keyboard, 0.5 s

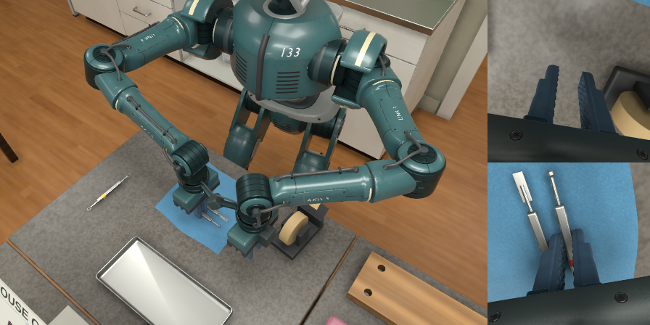R -119 863 534, 1 100 -1, -62 -1 -78, 9. L 10 796 397, 0 100 0, 62 0 78, 22. Base. Camera 877, -1 78 62, 100 1 0

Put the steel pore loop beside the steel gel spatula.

R> z15
